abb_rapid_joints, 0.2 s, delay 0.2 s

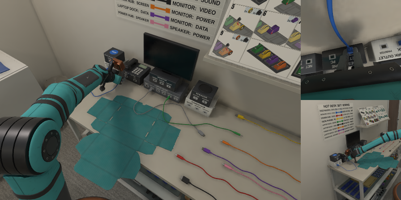R joints -40 11 106 -56 29 74, 749 453 856, 76 11 -64, -14 99 0, 14. Camera 226 -213 1555, 53 43 -73, 66 -76 3
MoveAbsJ [-39.6,11.5,105.7,-55.8,29.0,73.7], vmax, fine, tool0;
g_MoveTo 13.8;

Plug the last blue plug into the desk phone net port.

MoveAbsJ [-39.1,12.3,104.7,-56.2,28.7,73.7], vmax, fine, tool0;
g_MoveTo 0.0;
